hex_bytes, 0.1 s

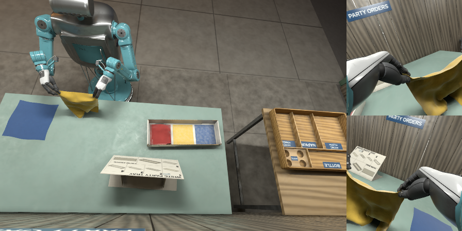R -563 1052 606, 47 79 -39, -1 -44 -90, 0, tips 14 42 125, 23 49 125, 4 50 126. L -346 1054 600, -47 80 -37, 0 42 91, 0, tips 13 -40 125, 21 -52 126, 4 -49 125. Base. Camera 2076, 11 90 42, 99 -13 0

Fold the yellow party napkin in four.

8388427888B17F585CFFF8008008008008008008008008008447C178375080079FFFE800800800800800800800800800800800800
